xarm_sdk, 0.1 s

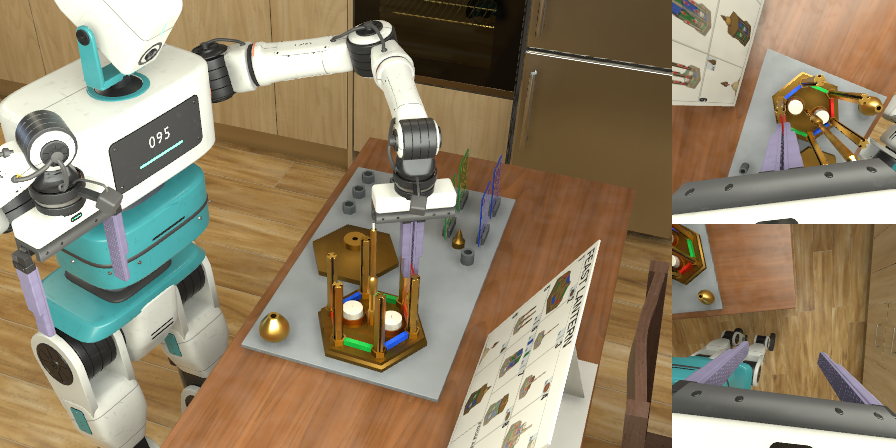R 274 -291 1167, 0 0 -100, 0 -100 0, 128. L 535 168 1027, 0 0 -100, -73 -68 0, 2. Base. Camera 1096 -835 1997, -46 65 -61, 82 57 -1
right.set_servo_cartesian([274.3, -290.6, 1167.2, -180.0, 0.0, 0.0])
right.set_gripper_position(850)
left.set_servo_cartesian([535.0, 168.0, 1026.6, -179.9, 0.3, -47.3])
left.set_gripper_position(13)
base.move(0.0, 0.0, 0.0)

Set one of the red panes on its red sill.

right.set_servo_cartesian([274.1, -290.9, 1167.1, -180.0, 0.0, 0.0])
left.set_servo_cartesian([535.1, 168.0, 1020.6, -180.0, 0.2, -47.3])
left.set_gripper_position(18)
base.move(0.2, 0.0, 0.0)
